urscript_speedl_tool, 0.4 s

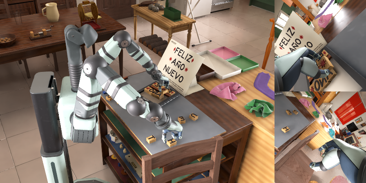R 146 832 898, 0 100 0, 93 0 38, 30, tips 12 10 105, 13 68 105, 6 36 62, -8 34 55. L 169 1014 1550, 0 100 0, -76 0 -65, 24, tips 13 -14 104, 13 -64 105, 5 -38 53, -9 -36 47. Base. Camera 1108, 0 55 83, 100 0 0

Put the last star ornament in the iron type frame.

speedl(in_tool([0.002, 0.000, -0.001, 0.00, 0.00, 0.00]), a=5) # right
rq_move(159) # right
set_thumb([0.000, 0.000, 0.000]) # right
set_index([0.000, 0.000, 0.000]) # right
set_middle([0.000, 0.000, 0.000]) # right
set_ring([0.000, 0.000, 0.000]) # right
speedl(in_tool([0.024, 0.007, 0.045, 0.01, 0.00, -0.12]), a=5) # left
rq_move(227) # left
set_thumb([0.000, 0.000, 0.000]) # left
set_index([0.000, 0.000, 0.000]) # left
set_middle([0.000, 0.000, 0.000]) # left
set_ring([0.000, 0.000, 0.000]) # left
set_base([0.000, 0.000, 0.000])
